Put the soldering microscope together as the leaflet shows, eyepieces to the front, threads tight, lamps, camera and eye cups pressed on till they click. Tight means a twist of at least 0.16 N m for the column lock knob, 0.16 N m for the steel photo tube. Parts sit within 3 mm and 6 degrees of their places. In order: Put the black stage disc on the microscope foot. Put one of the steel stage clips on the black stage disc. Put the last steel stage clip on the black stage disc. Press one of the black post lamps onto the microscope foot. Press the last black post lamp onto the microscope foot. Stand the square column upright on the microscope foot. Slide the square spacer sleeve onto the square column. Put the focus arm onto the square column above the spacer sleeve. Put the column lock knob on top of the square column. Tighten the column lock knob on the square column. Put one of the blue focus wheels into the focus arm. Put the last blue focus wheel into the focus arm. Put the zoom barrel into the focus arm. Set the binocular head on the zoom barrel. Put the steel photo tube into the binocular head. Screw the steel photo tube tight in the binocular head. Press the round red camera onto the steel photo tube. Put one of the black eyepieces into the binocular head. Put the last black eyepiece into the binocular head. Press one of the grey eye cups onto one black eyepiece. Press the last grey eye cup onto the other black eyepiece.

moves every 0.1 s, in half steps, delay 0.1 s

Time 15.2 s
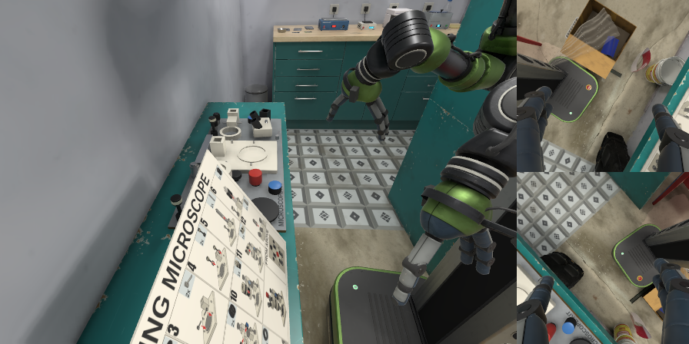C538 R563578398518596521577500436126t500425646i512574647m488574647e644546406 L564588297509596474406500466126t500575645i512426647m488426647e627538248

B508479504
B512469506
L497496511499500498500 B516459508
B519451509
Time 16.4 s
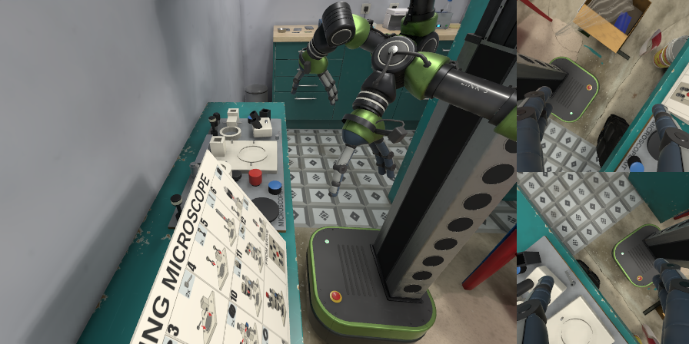C538 R544578456516596522582500442126t500425646i512574647m488574647e625546467 L553588355512596475409500458126t500575645i512426647m488426647e620538309

B514462508
B511471506
B507482504
B503492501
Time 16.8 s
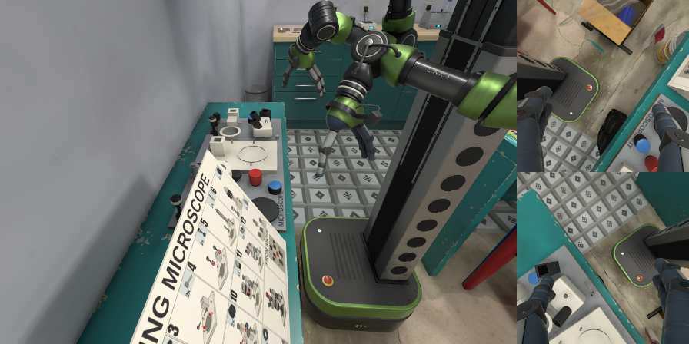C538 R538578471515596523583500444126t500425646i512574647m488574647e619546485 L550588370512596475410500456126t500575645i512426647m488426647e618538327

hold
hold
hold
hold
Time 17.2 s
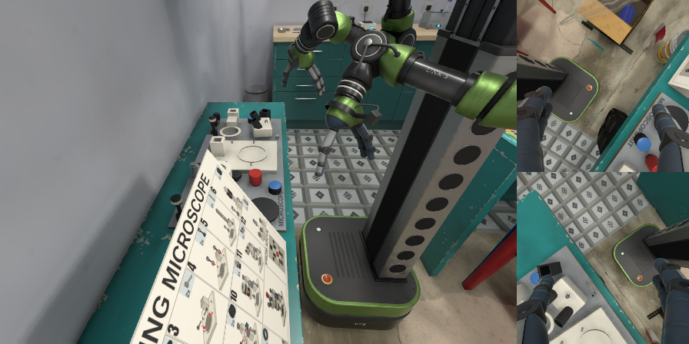C538 R538578470515596523583500444126t500425646i512574647m488574647e618546487 L550588370512596475410500456126t500575645i512426647m488426647e617538329

hold
hold
hold
hold
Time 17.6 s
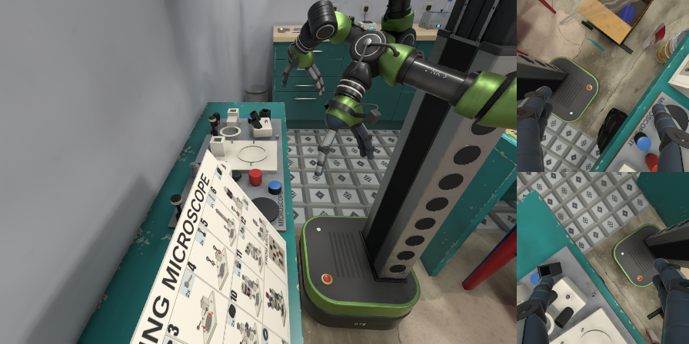C538 R538578471515596523583500444126t500425646i512574647m488574647e618546487 L549588370512596475410500456126t500575645i512426647m488426647e617538329

R490496498 L500488496500498500500
R474490501 L495474494499494498500
R445482502 L475452494497492499500
R420474505 L450438497497492499500
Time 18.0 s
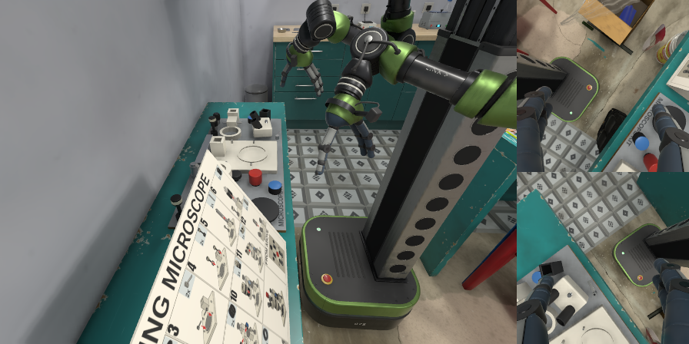C538 R536577471515596523583500444126t500425646i512574647m488574647e617546486 L549585369513596475411501455126t500575645i512426647m488426647e617538329

R398468504 L417436502
R387462505 L391442508496498502500
R383460505501500502500 L375452513497502504500
R386462508 L368460516
